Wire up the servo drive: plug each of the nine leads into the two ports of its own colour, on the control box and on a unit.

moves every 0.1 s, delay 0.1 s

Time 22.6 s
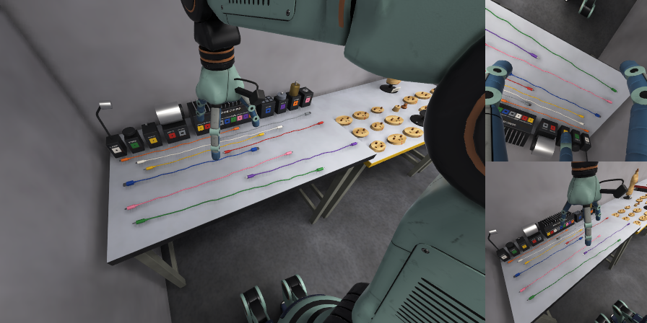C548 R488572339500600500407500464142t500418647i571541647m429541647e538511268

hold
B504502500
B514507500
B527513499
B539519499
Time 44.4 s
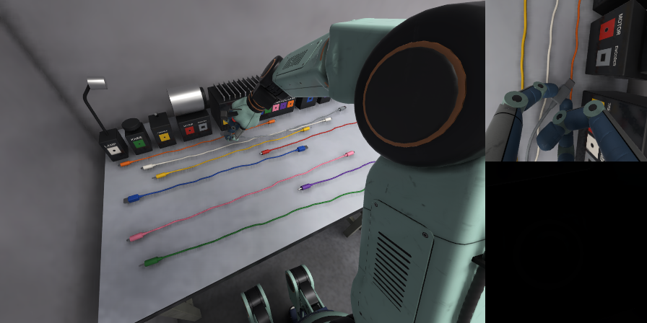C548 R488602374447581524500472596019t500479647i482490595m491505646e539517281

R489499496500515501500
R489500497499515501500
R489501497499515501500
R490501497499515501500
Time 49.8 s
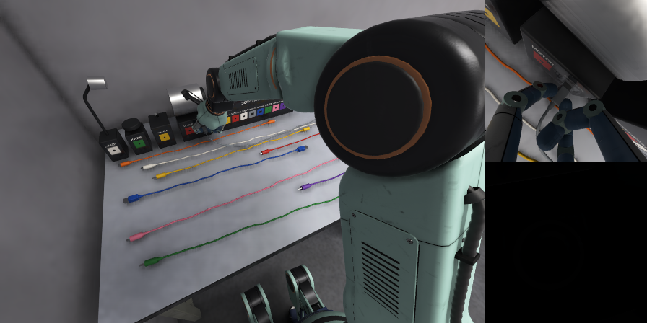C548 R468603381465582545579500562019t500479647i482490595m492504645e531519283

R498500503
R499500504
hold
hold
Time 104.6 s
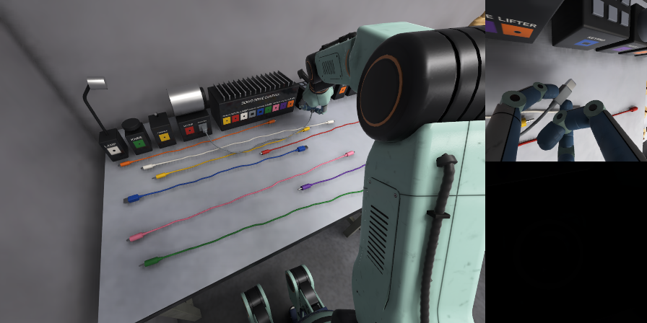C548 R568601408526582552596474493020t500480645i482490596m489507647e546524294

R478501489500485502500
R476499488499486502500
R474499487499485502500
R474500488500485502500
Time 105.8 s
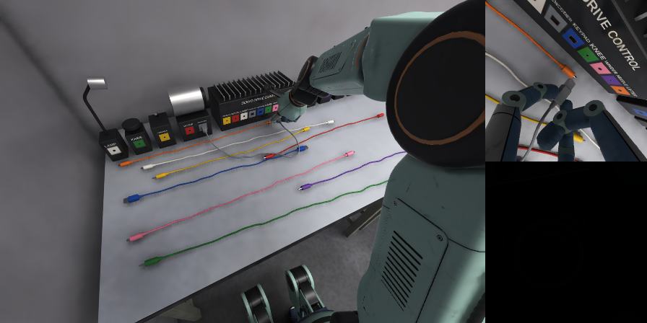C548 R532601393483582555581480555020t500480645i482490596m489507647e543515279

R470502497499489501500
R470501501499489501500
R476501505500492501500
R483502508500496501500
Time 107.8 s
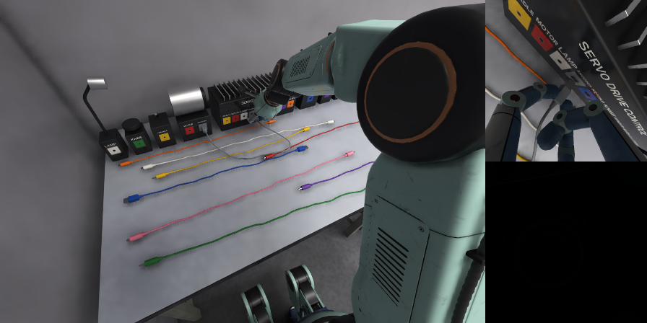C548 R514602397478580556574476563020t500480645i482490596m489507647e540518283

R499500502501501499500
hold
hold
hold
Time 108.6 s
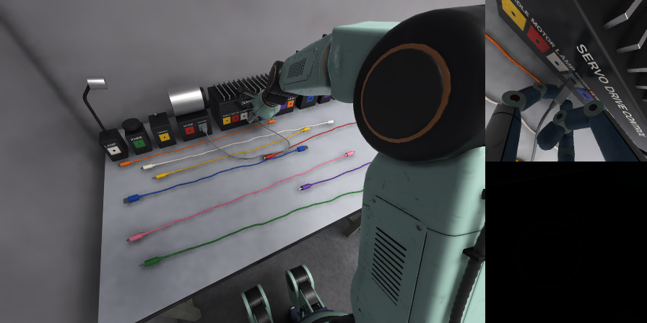C548 R513603398479579557574474562020t500480645i482490596m489507647e540518283

R499500502
R499501503
R499500503
R499500503
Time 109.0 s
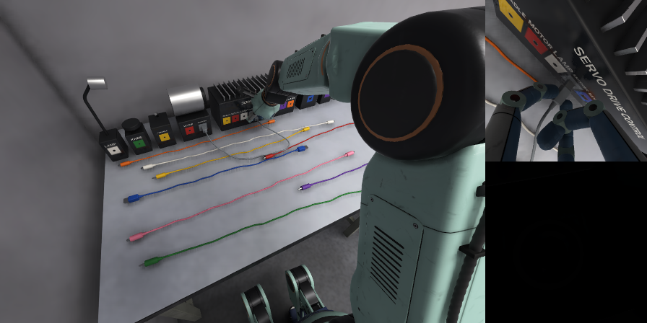C548 R513603399479579557574474562020t500480645i482490596m489507647e539518284

R499500503
hold
hold
hold
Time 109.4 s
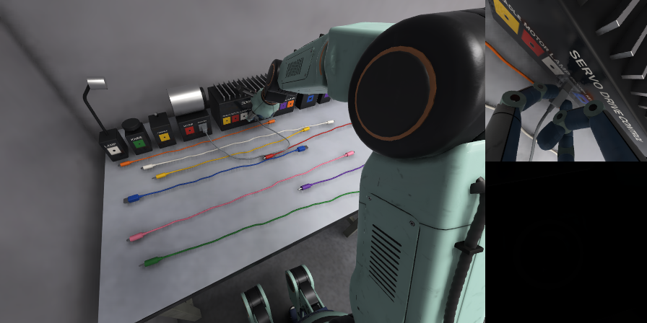C548 R513602400479579557574474562020t500480645i482490596m489506647e539519285

Rm517491489
Rm517490489
Rm514491490
Rt500504499m507492495
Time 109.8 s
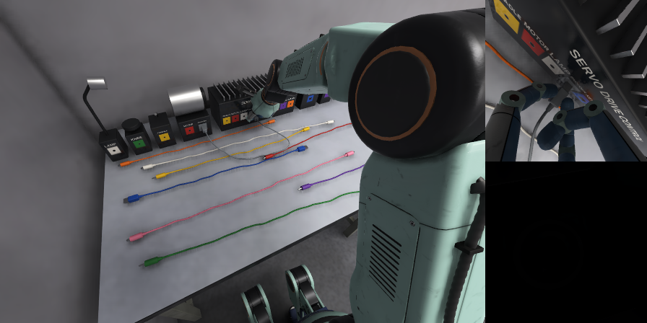C548 R513602400479579557574474562017t500478646i482490596m496505643e539519285

Rt500505498m503493497
Rm501493498
hold
hold
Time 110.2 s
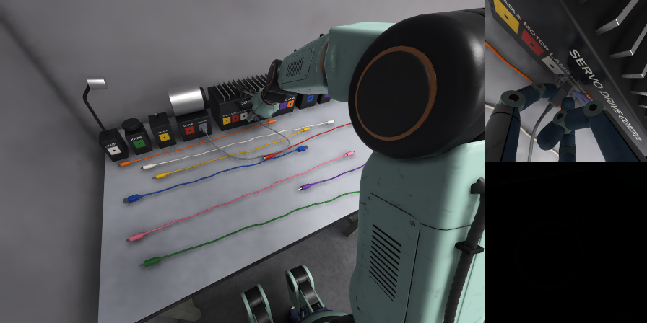C548 R513602400479579557574474562017t500478646i482490596m496505643e539519285

hold
R501501500498500503500
R501501500497500507500
R502501501496500510500
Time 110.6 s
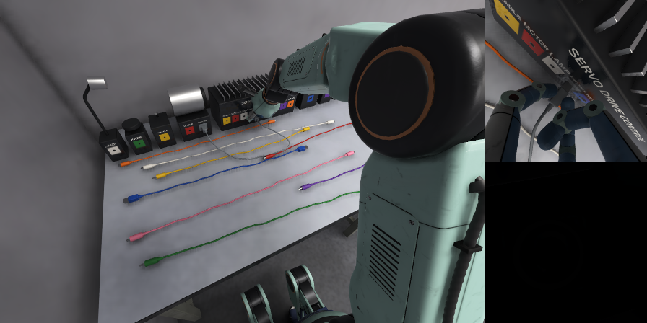C548 R517601397477580556575478563017t500479646i482490596m496505643e545517283

R502501501496499511500
R502501502496499511500
R502500501496499510500
R501500501497499506500
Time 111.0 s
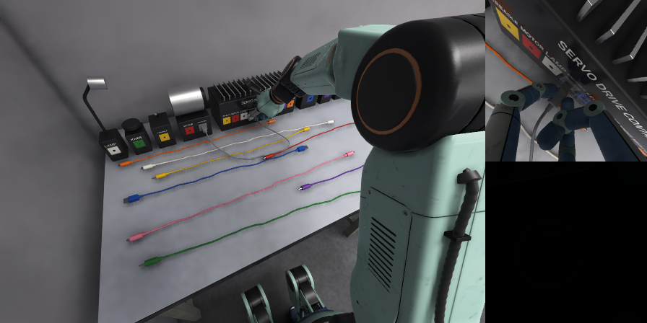C548 R513603400464578551577494564017t500478646i482490596m496505643e541520288

hold
R499500501
R499500502
R499500502
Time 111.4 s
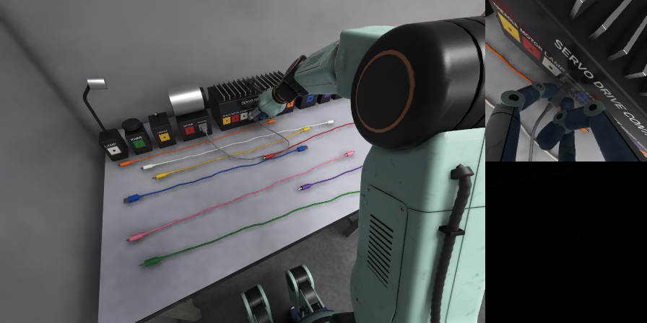C548 R513603400461578549576498564017t500478646i482490596m495505644e542521289

hold
R498501502
hold
R498501502
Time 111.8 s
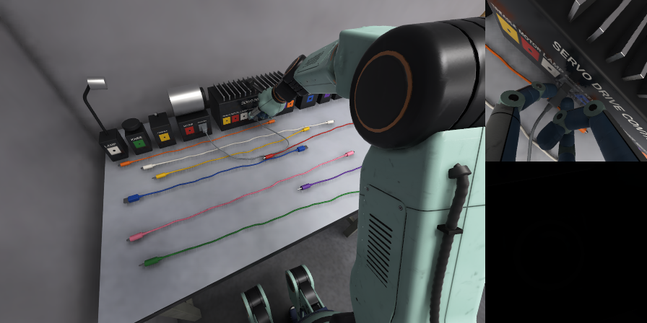C548 R513603401461578549576498565017t500478646i482490596m495504644e542521290

hold
hold
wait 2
R499502501
R499502502
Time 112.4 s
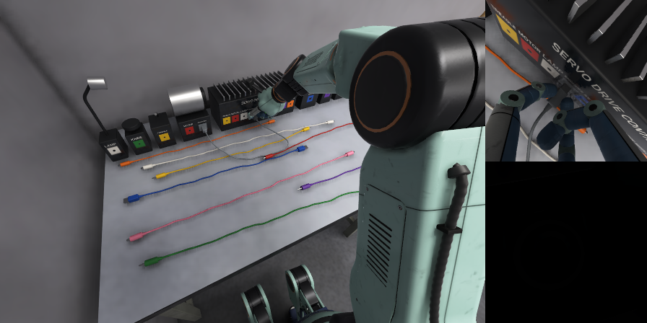C548 R513603401461578549576498565017t500478646i482490596m495504644e542521290

R500503502
R500503502
R499503502
hold
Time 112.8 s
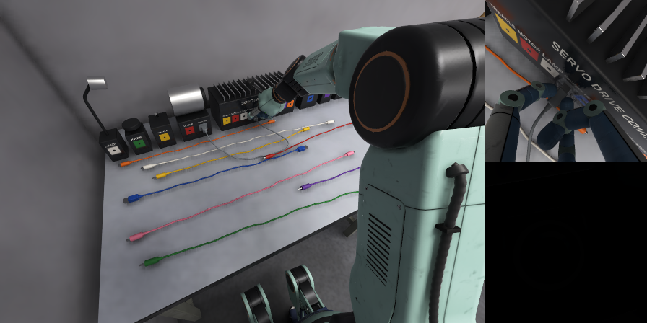C548 R513603401461578549576498565017t500478646i482490596m495504643e542521290

hold
R499502502
hold
R499502503
R499502504
R499502504
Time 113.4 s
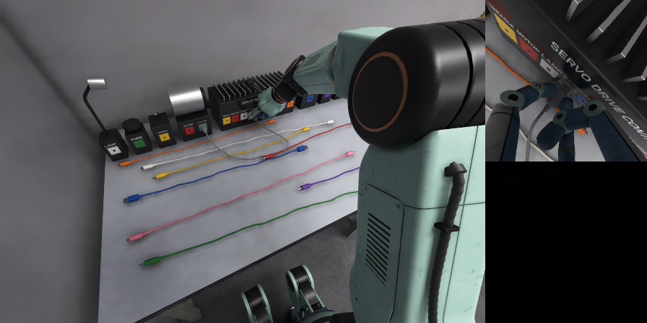C548 R513603402461578549576498565017t500477646i482490596m495504643e542522291

hold
R499501503
R499501504
hold
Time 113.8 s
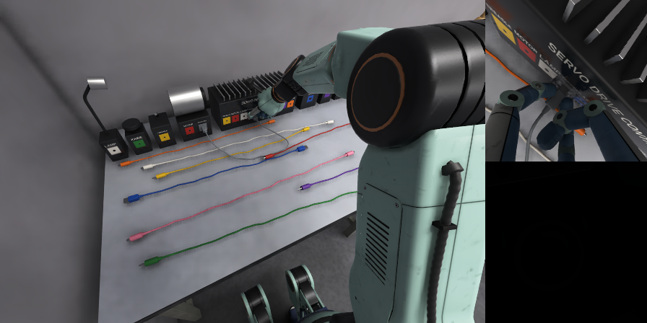C548 R513603403461578549576498565017t500477646i482490596m495504643e542522291

hold
hold
hold
Rt500500501m491505499
Rt500500501
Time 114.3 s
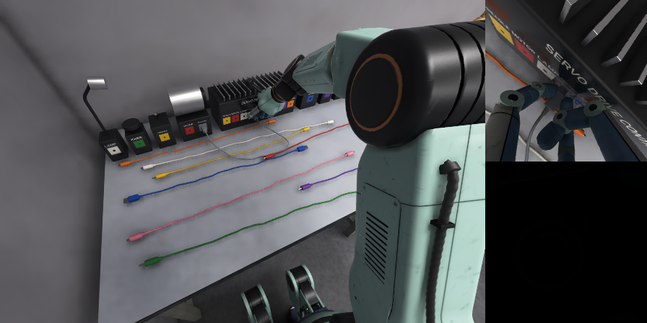C548 R513603403461578549576498565017t500478646i482490596m495504643e542522291

Rt500500499m491505499
Rt500501499m489506500
Rt500501499m492505502
hold
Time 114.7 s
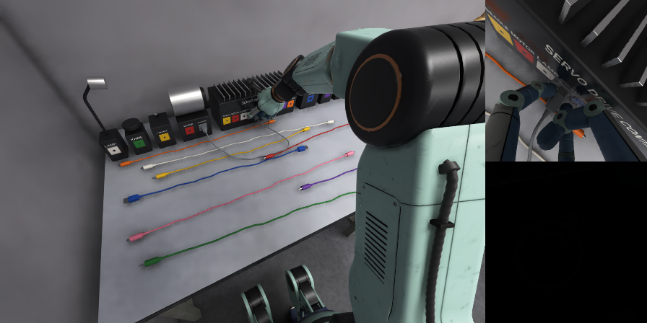C548 R513604403461578549576498564025t500477646i482490596m486509642e542522292

Rm499501502
hold
hold
R500498499
R499496498
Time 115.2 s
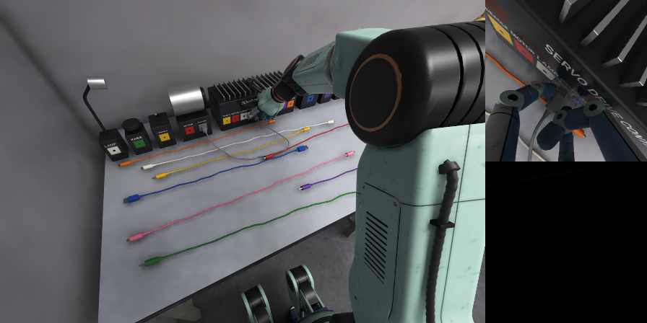C548 R513604403461578549576498564028t500477646i482490596m481512644e542522292

R500491495
R502487493
R503485490501500499500m500500501
R503484488501499497500m499500502
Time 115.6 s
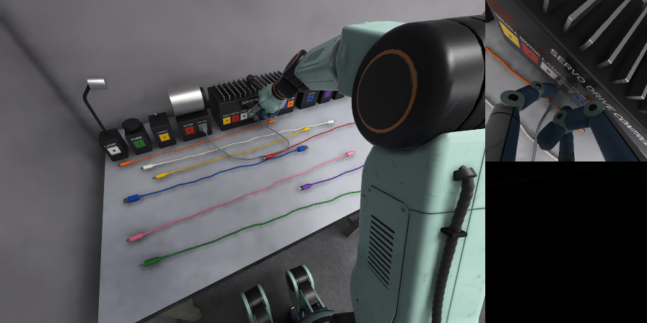C548 R513599400461578549576497564028t500478646i482490596m481512644e542521289

R503485487502498493500
R504486487503498490500
R504488486503498488500
R503491486503497488500
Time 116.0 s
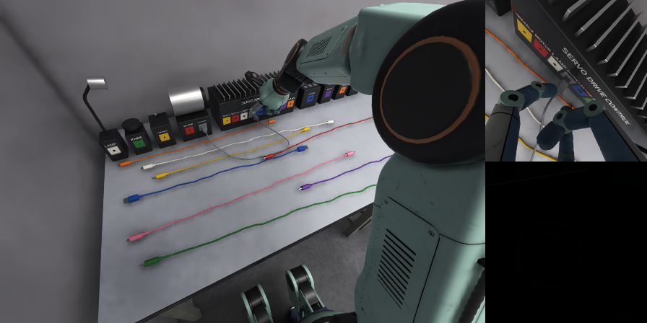C548 R515593395469580552574486566028t500478646i482490596m480512646e542516281

R503494489503497490500
R503497491502498492500
R502498494501499495500
R501499496500500497500
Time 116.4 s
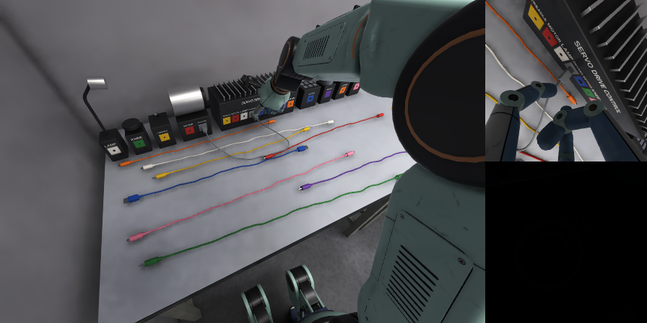C548 R517590390478581554568473568028t500478646i482490596m480512646e542514274

hold
hold
R500500500
hold
Rt500479504i507504524m504497501
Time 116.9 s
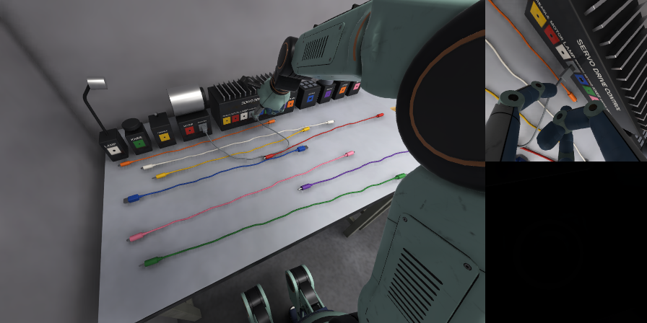C548 R517590389480582554568472568028t500478646i482490596m480512646e542513273

Rt500459501i527515551m509494501
Rt500462499m510494500
Rt500477497i524513527m506497499
Ri509505507m505497499
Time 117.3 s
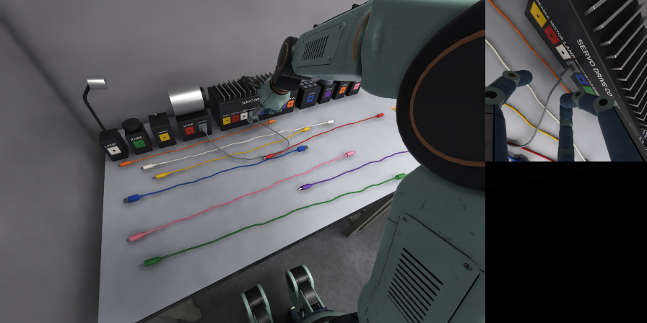C548 R517590389480582554568472568037t500440647i504502643m488507647e542513273

hold
Rt500501500m502499500
Rt500505500
Rt500509500
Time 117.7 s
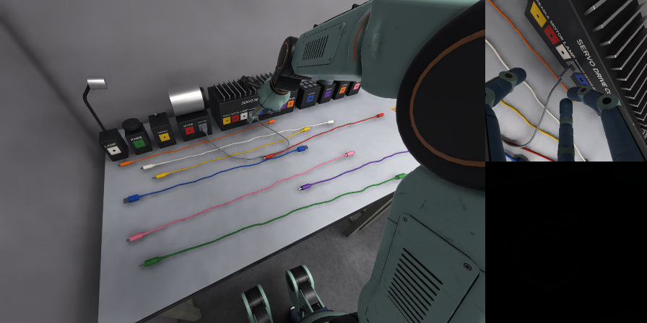C548 R517590389480582554568472568041t500436647i509505646m491505646e542513273

Rt500513500
Rt500514500
Rt500512500
Rt500512500
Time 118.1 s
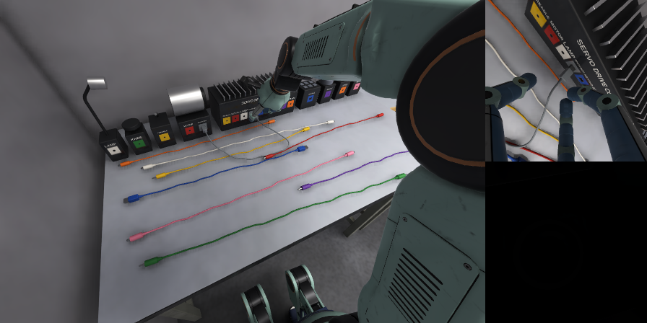C548 R517590389480582554568472568031t500451647i509505646m491505646e542513273

Rt500512500
Rt500512500
Rt500512500
Rt500512500
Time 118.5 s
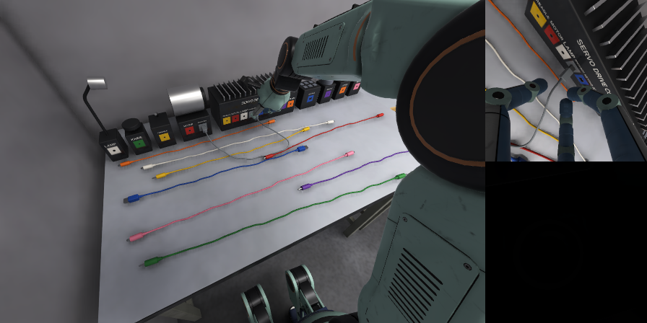C548 R517590389480582554568472568021t500466647i509505646m491505646e542513273

Rt500512500
Rt500512500
Rt500513500
Rt500505499i496498499m504498499
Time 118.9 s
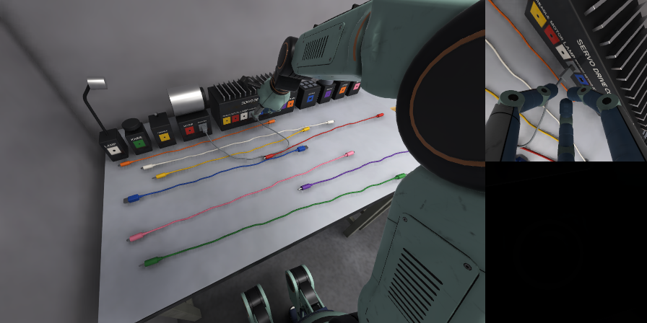C548 R517590389480582554568472568011t500481647i509505646m491505646e542513273

Rt500511494i484491490m516491490
Rt500504498i497498498m504498498
Rt500513494i486493490m514493490
Rt500519489i476489481m524488480
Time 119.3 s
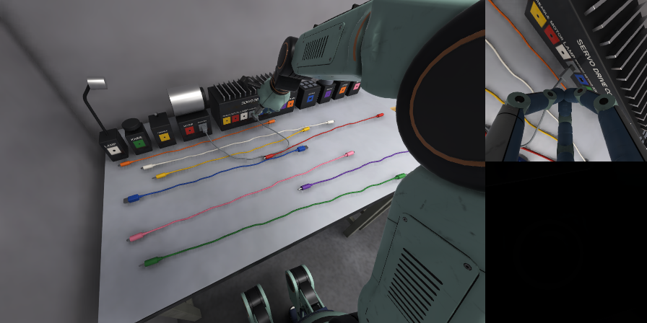C548 R517590389480582554568472568000t500489644i506502645m494502645e542513273

Rt500499502i503503502m497503502
Rt500501499i494498497m506498497
Rt500510494i483492488m517492488
Rt500501500i497499499m503499499
Rt500507497i489495493m511495493
Rt500514493i481490486m519490486
Rt500514492
Rt500498501i499501500m501501500
Rt500498502i503503502m496503502
Rt500498502i503503502
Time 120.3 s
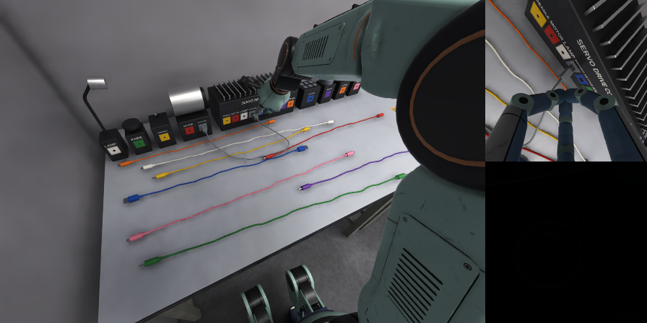C548 R517590389480582554568472568000t500492645i506502645m494502645e542513273

hold
hold
hold
Ri492496495m492505500
Ri484491489m491506500
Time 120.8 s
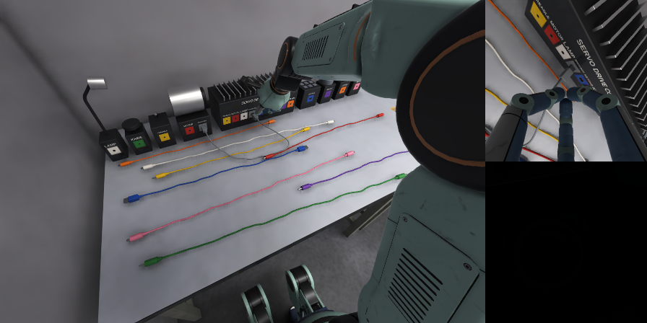C548 R517590389480582554568472568005t500490646i508505646m491505646e542513273

Ri482490487m490506500
Ri484490486m493504500
Ri487491486
Ri492494489
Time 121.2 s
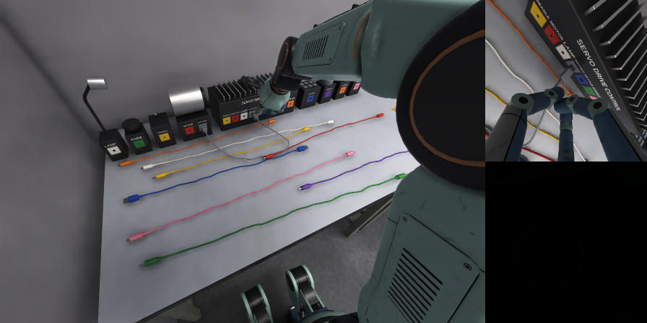C548 R517590389480582554568472568014t500489647i490495632m480511646e542513273

Ri495497491
Ri497498492
Ri498499492
Ri498499492
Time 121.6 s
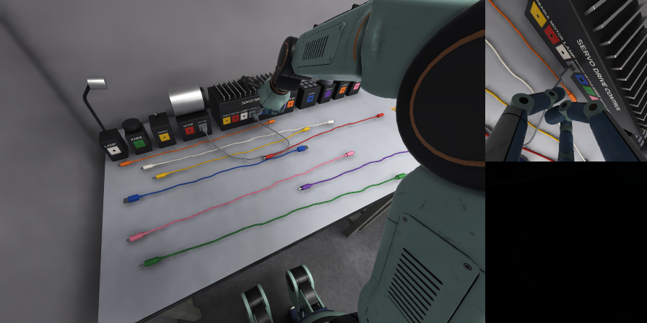C548 R517590389480582554568472568020t500490646i483490621m479512646e542513273

Ri498499492
Ri499499492
Ri499500496
R500501500500499500500i500500496
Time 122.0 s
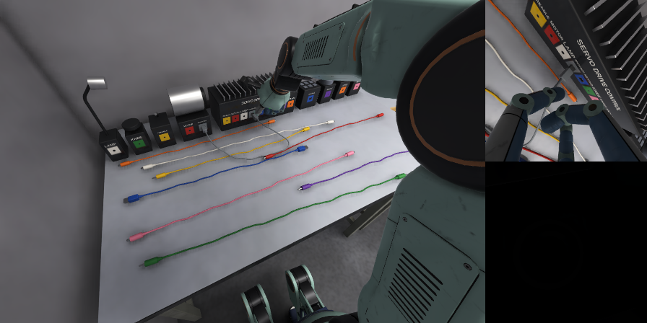C548 R517590389480582554568472568022t500489647i481489611m479512646e542513273

R499502501500498500500i500500496
R498505503501497499500
R496507505501495499500i500500496
R495510506500493499500i500500496
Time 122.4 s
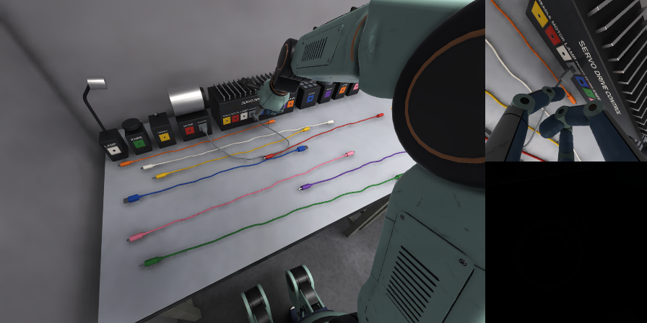C548 R516592390478582554565471570022t500489647i481489606m479512646e542514274

R496512506500492498500
R496513506501492498500i500500496
R497513505501492498500
R498513504501493499500i500500496
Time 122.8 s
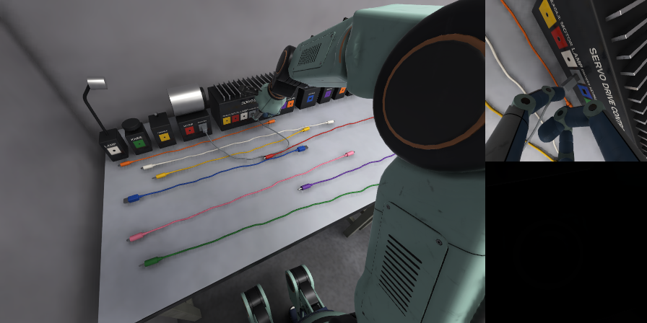C548 R514597393474582551556469577022t500489647i481489602m479512646e541516279

R499514504500496499500
R499511503i501500497
R499509502i501500497
R500506501i501501497
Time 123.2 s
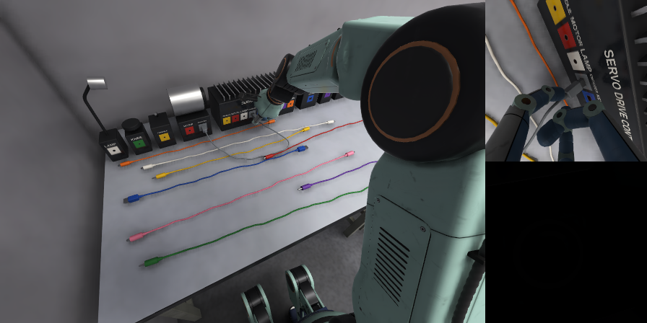C548 R513602394473582550551468580022t500489647i481489598m479512646e541517283

R501504501
hold
Ri500500499
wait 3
R500500501
R500499502
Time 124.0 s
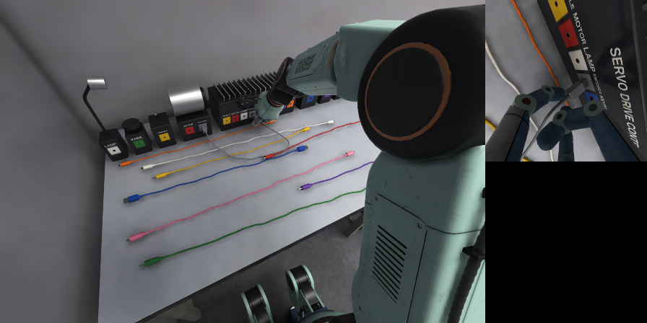C548 R514604395473582550551468580021t500489647i482490595m479512646e541518284

hold
hold
hold
Rm504498501
Rm506496499
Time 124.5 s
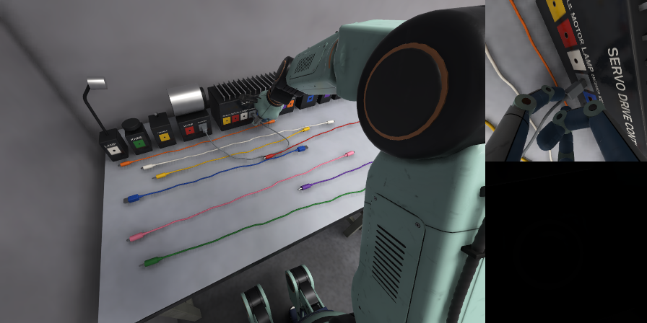C548 R514603395473582550551468580021t500490647i482490595m479512646e541518284

Rm507496498
Rm508495497
Rm507496497
Rm507496498
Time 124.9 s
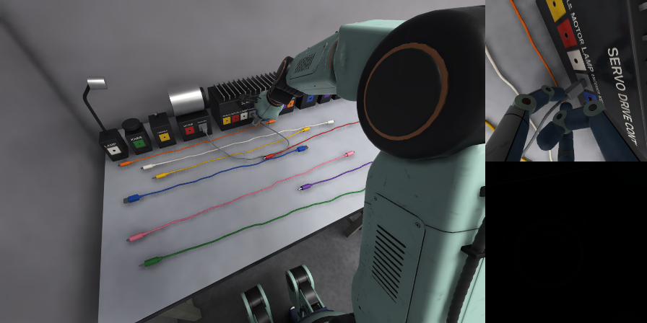C548 R514603395473582550551468580015t500489647i482490595m487507645e541518284

Rm506496498
Rm506496498
Rm507496497
Rm507496496
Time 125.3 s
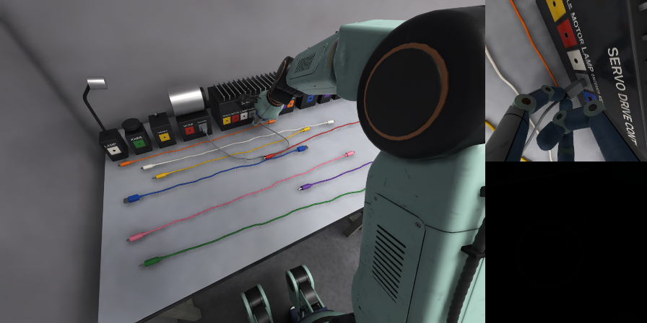C548 R514603395473582550551468580011t500489647i482490595m493504643e541518284

hold
Rm507497496
hold
R500500501
R501500502
Rt500502499
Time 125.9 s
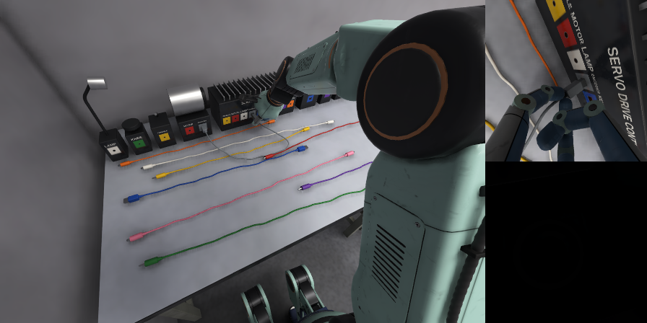C548 R514603395473582550551468580011t500488647i482490595m493503643e541518284

R499500502
R498501503
R498501503
R498501503
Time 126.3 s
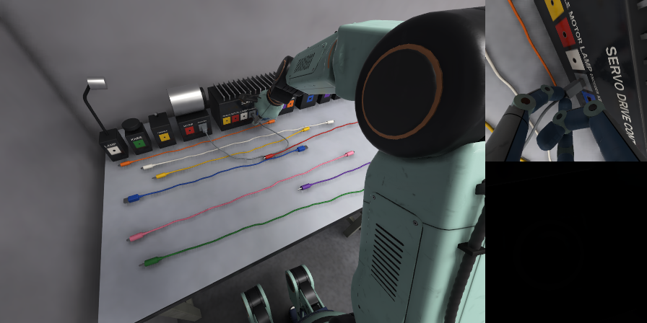C548 R514603396473582550551468580011t500488647i482490595m493502643e540519285

R498501503
R497501504
R497501504
Rm508500497
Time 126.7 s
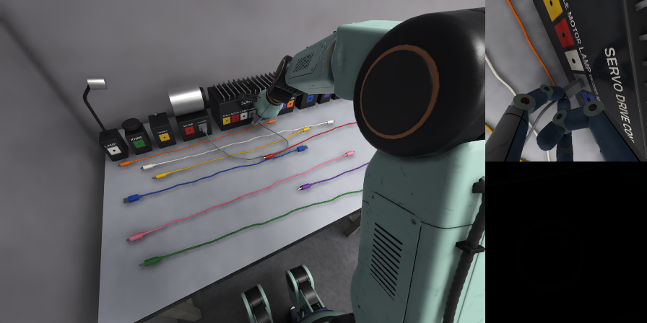C548 R513603396473582550551468580012t500487647i482490595m492501643e540519285

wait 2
R498501504
hold
R498502505
R498502506
hold
R498502506
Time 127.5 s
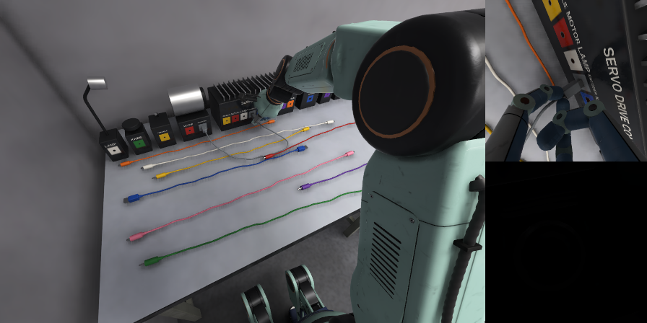C548 R514603397473582550551469580013t500487647i482490595m491500643e540519286

R497502506
R497502507
R496502507
R496502507501500501500
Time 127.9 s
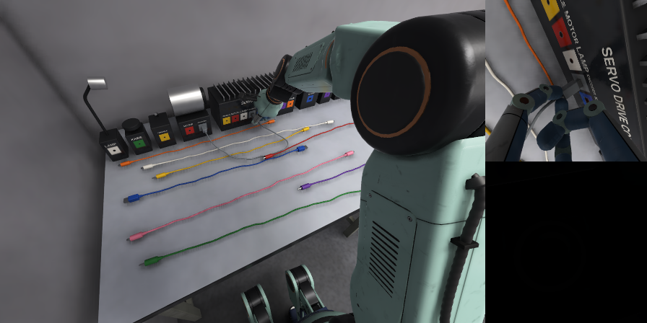C548 R513603398473583550551469580014t500486648i482490595m490498643e540519287

hold
hold
hold
R497501507
hold
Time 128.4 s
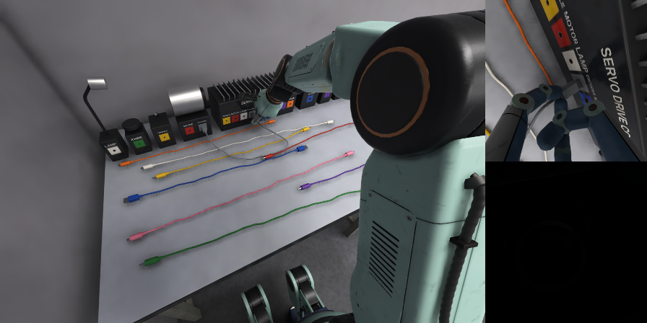C548 R513603398473582550551469580014t500486648i482490595m490498643e540519287

hold
hold
R497501506
hold
hold
